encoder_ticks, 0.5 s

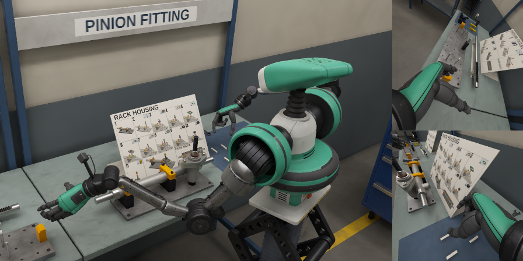R joints 93 80 -104 113 123 -41 -7, 421 -202 132, -27 47 -84, 87 50 0, 39, tips 15 9 125, 16 82 125, 6 44 75, -10 40 66, -21 39 59. L joints 25 14 40 98 -1 -68 84, 524 608 163, 88 -3 -48, 13 -95 30, 96, tips 15 12 123, 21 -106 124, 4 -106 125, -13 -107 122, -28 -104 102. Torso joints 309. Base. Camera -489 1260 1091, 51 -71 -49, -78 -62 8
3108,2963,869,3329,3444,1585,1968,39,15,9,125,16,82,125,6,44,75,-10,40,66,-21,39,59,2330,2210,2501,3168,2034,1276,3001,96,15,12,123,21,-106,124,4,-106,125,-13,-107,122,-28,-104,102,309,0,0,2048

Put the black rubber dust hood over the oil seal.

3024,3037,905,3141,3639,1377,1609,40,15,9,124,15,84,125,6,44,74,-10,40,66,-21,39,59,2330,2210,2501,3168,2034,1276,3001,96,15,12,123,21,-106,124,4,-106,125,-13,-107,122,-28,-104,102,309,0,0,2048
